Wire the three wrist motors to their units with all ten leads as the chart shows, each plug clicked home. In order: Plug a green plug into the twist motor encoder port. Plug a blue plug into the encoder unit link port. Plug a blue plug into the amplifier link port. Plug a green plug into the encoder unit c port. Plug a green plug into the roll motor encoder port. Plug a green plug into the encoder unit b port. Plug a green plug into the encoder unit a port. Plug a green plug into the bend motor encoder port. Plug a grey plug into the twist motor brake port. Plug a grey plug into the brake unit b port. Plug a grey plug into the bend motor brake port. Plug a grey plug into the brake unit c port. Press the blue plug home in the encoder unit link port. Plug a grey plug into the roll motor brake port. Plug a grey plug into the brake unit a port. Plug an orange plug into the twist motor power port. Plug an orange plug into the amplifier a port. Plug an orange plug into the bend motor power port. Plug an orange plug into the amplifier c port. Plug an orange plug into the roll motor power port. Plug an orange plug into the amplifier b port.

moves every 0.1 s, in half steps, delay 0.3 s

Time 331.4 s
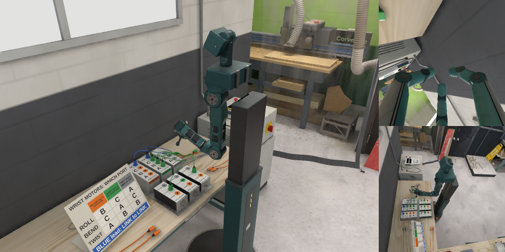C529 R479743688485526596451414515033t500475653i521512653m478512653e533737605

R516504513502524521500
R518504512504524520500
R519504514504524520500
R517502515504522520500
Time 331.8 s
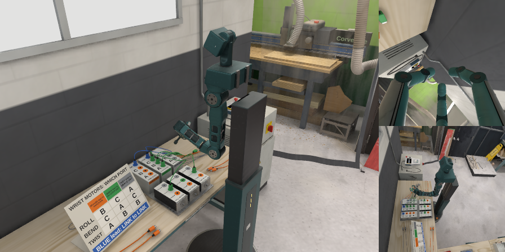C529 R484744690500522597468408521033t500475653i521512653m478512653e531737606

R512502508503514512500
R505502502
hold
hold
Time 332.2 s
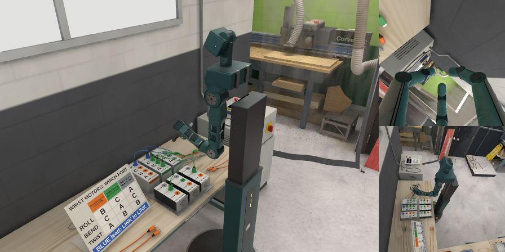C529 R488744693513520597486404522033t500475653i521512653m478512653e530737607

R507502506501510508500
R515504511503520518500
R519504514504524520500
R520504511504524520500
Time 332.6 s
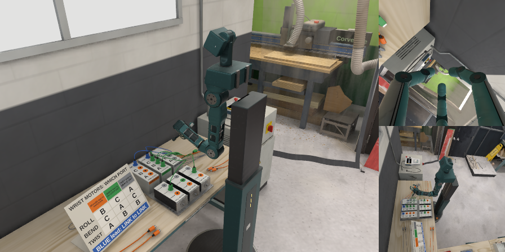C529 R489744694516520597488403522033t500475653i521512653m478512653e529737607

R518504512504524520500
R518506512504526520500
R517506515505526522500
R517504515505524522500
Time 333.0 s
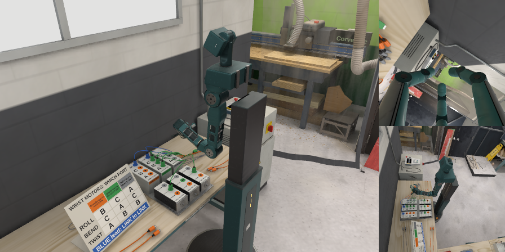C529 R493745696529521593507402520033t500475653i521512653m478512653e528737609

R517504515504524520500
R516506513504524520500
R516506513506524519500
R518506512506524519500
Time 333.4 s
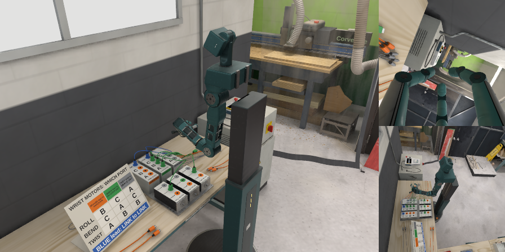C529 R497747699543524587525404514033t500475653i521512653m478512653e525736611

R518504512504524520500
R517504510504524520500
R517506510506526519500
R516506513506526519500
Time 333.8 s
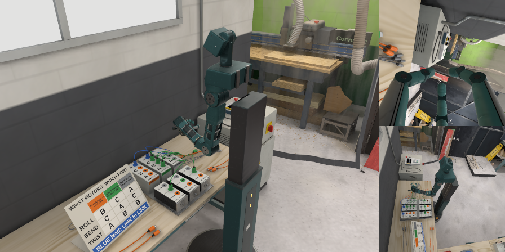C529 R501748702554528579540409504033t500475653i521512653m478512653e523736614

R516506513506524519500
R515506511506524519500
R517506510506524519500
R518504512506524519500
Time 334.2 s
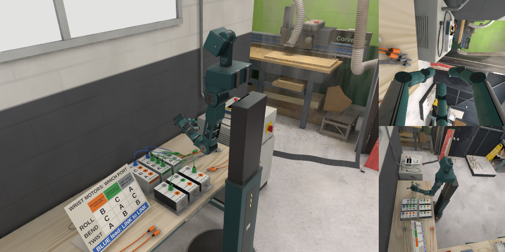C529 R505749704564534569553415492033t500475653i521512653m478512653e521736617

R518506512506524519500
R516506513507526521500
R516506513506526519500
R515504511506524519500
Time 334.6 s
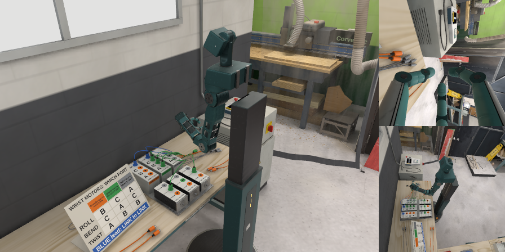C529 R509751706570540559562424478033t500475653i521512653m478512653e519735620

R517506510506524519500
R515504511506524519500
R517506510506526519500
R517506510506526519500
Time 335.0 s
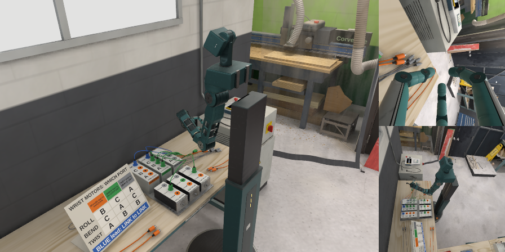C529 R512752708574549547567435463033t500475653i521512653m478512653e518734624

R518504512506526519500
R518504512508524518500
R518506512508524518500
R518508512505526517500
